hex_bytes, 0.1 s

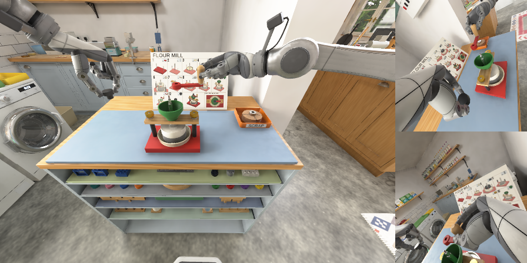R 16 116 427, -94 34 -8, -9 1 100, 16, tips 15 31 134, 26 63 136, 7 64 135, -12 46 60. L -272 156 390, 1 100 0, -70 0 -71, 15, tips 15 -27 134, 17 -69 135, 7 -49 68, -11 -46 60. Camera 383, 0 63 77, 100 0 0

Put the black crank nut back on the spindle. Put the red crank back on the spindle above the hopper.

81C7F28438598027E2FBC80080080080080080080080080080080080083D7B97EC800802811FEA800800800800800800800800800800800800
